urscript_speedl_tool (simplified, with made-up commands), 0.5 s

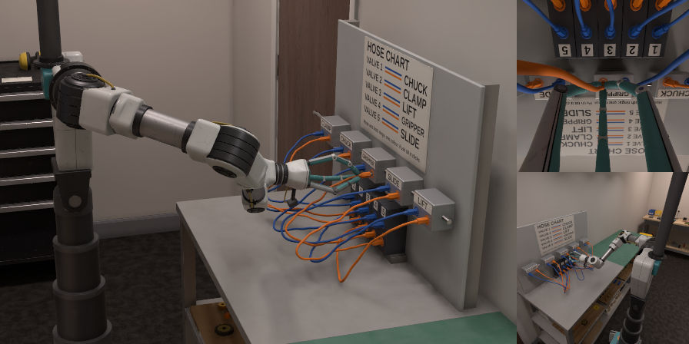R 267 810 2179, 95 13 28, -18 -50 85, 5, tips 0 -9 200, 8 5 200, -7 4 200. Base. Camera 1025, 0 34 94, 100 -1 0

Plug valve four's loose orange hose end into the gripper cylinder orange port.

speedl(in_tool([-0.009, 0.000, 0.029, 0.00, -0.01, -0.02]), a=5)
rq_move(255)
set_thumb([0.000, 0.000, 0.000])
set_index([0.000, 0.000, 0.000])
set_middle([0.000, 0.000, 0.000])
set_base([0.000, 0.000, 0.000])
